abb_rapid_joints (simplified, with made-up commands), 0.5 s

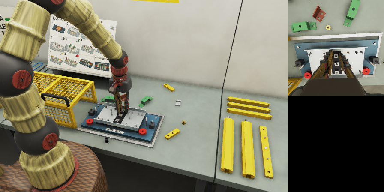R joints 17 -2 36 110 1 36 -14, 442 -126 882, 0 0 -100, -6 -100 0, 23. Torso joints 156. Camera -364 -461 1603, 77 22 -60, 25 -97 -2
MoveAbsJ [17.3,-1.9,36.2,110.1,0.5,35.6,-14.2], v10, fine, tool0;
g_MoveTo 23.3;
Set_torso [156.3];

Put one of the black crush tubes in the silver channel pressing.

MoveAbsJ [18.1,-9.7,32.7,114.6,0.5,42.2,-17.6], v150, fine, tool0;
g_MoveTo 29.4;
